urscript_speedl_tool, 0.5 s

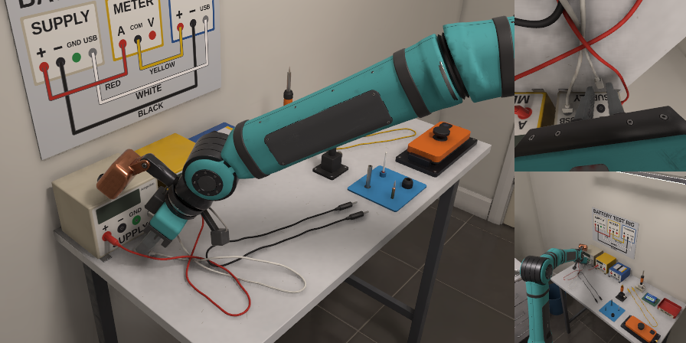R -187 631 765, -57 81 16, -27 0 -96, 22. Camera 658, 1 53 85, 100 -1 0

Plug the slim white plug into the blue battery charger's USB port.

speedl(in_tool([0.008, 0.000, 0.012, 0.00, 0.00, 0.00]), a=5)
rq_move(204)
